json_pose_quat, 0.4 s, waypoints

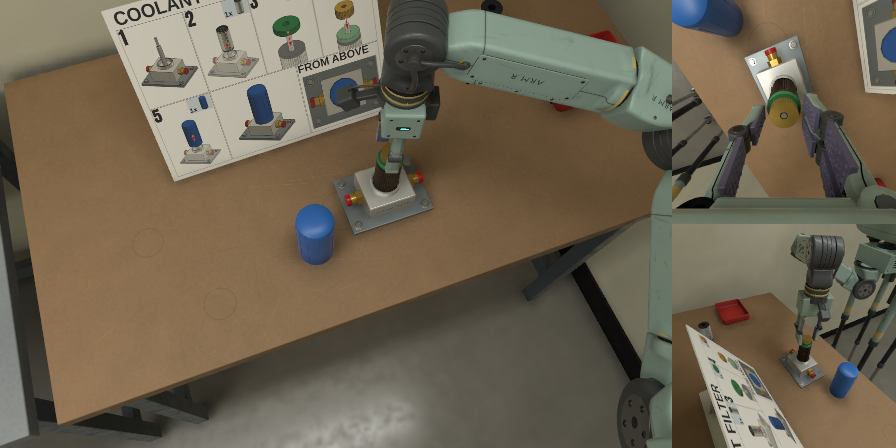R 670 272 162, 0 0 -100, 98 -18 0, 42. Base. Camera 260 433 883, 38 -7 -92, -16 -99 1
{"arm": {"position": [0.670, 0.272, 0.162], "rotation": [0.001, 0.767, 0.642, 0.001], "gripper": 0.042}, "base": [0.000, 0.000, 0.000]}

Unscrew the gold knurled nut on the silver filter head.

{"arm": {"rotation": [0.001, 0.980, 0.199, 0.001]}}
